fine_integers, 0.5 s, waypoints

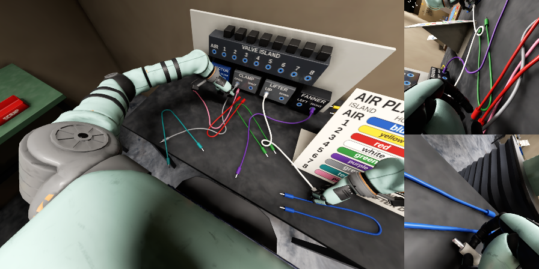R 331 -255 11, 20 17 -96, -86 50 -9, 2, tips 14 29 90, 16 48 92, 5 38 53. L 554 192 68, 34 -5 -94, -3 100 -6, 8, tips 14 -25 90, 15 -54 91, 6 -36 62. Base. Head 30 56. Camera 101 35 536, 40 28 -87, 50 -87 -5
33061,-25510,1130,-14544,24789,707,181,1427,2861,9001,1574,4820,9204,527,3783,5293,55440,19177,6758,-550,27898,-751,783,1421,-2490,9006,1458,-5424,9145,556,-3640,6243,0,0,0,5220,9772

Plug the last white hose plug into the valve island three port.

33057,-25529,1133,-14542,24780,718,0,1629,4550,7897,1831,3294,8279,528,3789,5290,55392,15973,5509,2264,27900,-1221,741,1413,-2437,9039,1436,-5347,9105,555,-3642,6276,-1,-1,0,5218,9772
